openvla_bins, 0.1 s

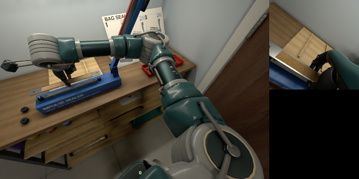R -303 -39 498, -2 66 75, -46 -68 57, 28, tips 15 25 124, 24 67 125, 6 67 125, -10 42 56, -22 42 51. Base. Camera 472, 0 -64 -77

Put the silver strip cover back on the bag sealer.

128 129 130 128 128 128 33 128 128 128 128 128 128 128 128 128 128 128 128 128 128 128 128 128 128
